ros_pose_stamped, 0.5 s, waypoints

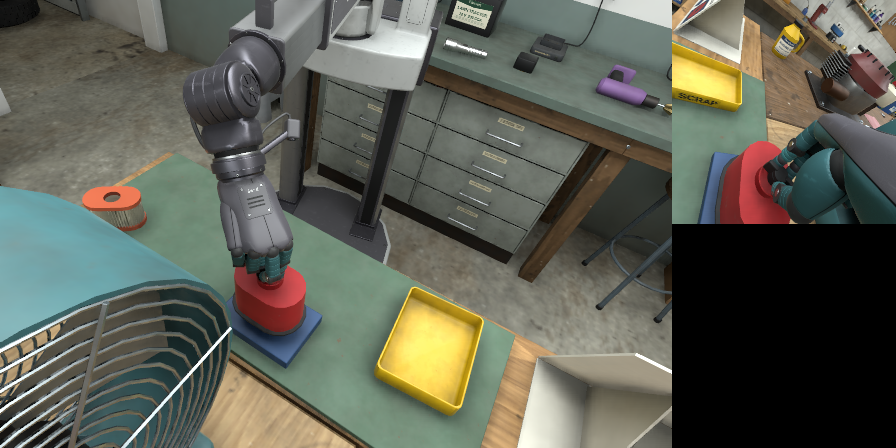R 781 109 153, 0 0 -100, 71 71 0, 6, tips 12 38 121, 25 60 122, 6 56 122, -8 29 63, -17 31 56. Camera 1111 240 610, -70 -10 -71, -28 95 13
pose: {position: {x: 0.7805, y: 0.1088, z: 0.1529}, orientation: {x: 0.382, y: 0.924, z: 0.000, w: 0.003}}
gripper: {position: 0.0056}
thumb: {thumb_x: 0.0120, thumb_y: 0.0376, thumb_z: 0.1206}
index: {index_x: 0.0253, index_y: 0.0604, index_z: 0.1225}
middle: {middle_x: 0.0058, middle_y: 0.0560, middle_z: 0.1220}
ring: {ring_x: -0.0079, ring_y: 0.0286, ring_z: 0.0631}
little: {little_x: -0.0170, little_y: 0.0306, little_z: 0.0555}

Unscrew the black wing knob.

pose: {position: {x: 0.7811, y: 0.1083, z: 0.1546}, orientation: {x: 0.223, y: 0.975, z: 0.000, w: -0.001}}
gripper: {position: 0.0000}
thumb: {thumb_x: 0.0162, thumb_y: 0.0570, thumb_z: 0.1119}
index: {index_x: 0.0215, index_y: 0.0473, index_z: 0.1184}
middle: {middle_x: 0.0056, middle_y: 0.0495, middle_z: 0.1188}
ring: {ring_x: -0.0087, ring_y: 0.0289, ring_z: 0.0623}
little: {little_x: -0.0162, little_y: 0.0306, little_z: 0.0567}
